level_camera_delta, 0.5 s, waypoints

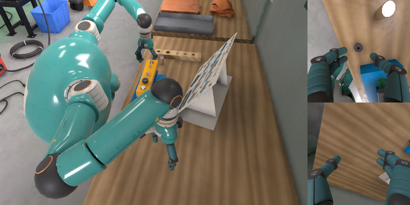R 27 570 358, 0 100 -1, -33 1 94, 86, tips 0 -52 145, 12 51 147, -12 51 147. L -48 715 1045, 2 100 -1, 89 -2 -45, 53, tips 0 36 145, 12 -35 147, -12 -35 147. Base. Camera 784, -1 71 70, 100 1 0

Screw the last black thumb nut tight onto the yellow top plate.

R500500500500500500501t500500500i500500500m500500500 L500511500500500500493t500496500i500505500m500504500 B500500500
